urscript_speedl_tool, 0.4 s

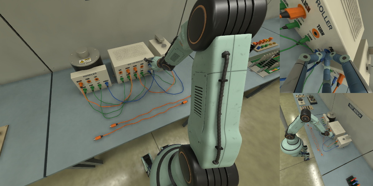R 82 541 636, -31 66 68, 66 -37 66, 0, tips 0 -10 145, 2 2 141, -9 7 146. Base. Head -22 55. Camera 670, 0 82 57, 100 0 0

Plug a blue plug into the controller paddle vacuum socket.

speedl(in_tool([-0.009, -0.004, -0.009, 0.00, -0.01, 0.00]), a=5)
rq_move(255)
set_thumb([0.000, 0.000, 0.000])
set_index([-0.004, -0.003, -0.001])
set_middle([-0.001, -0.002, 0.000])
set_base([0.000, 0.000, 0.000])
set_head([0.00, 0.00])
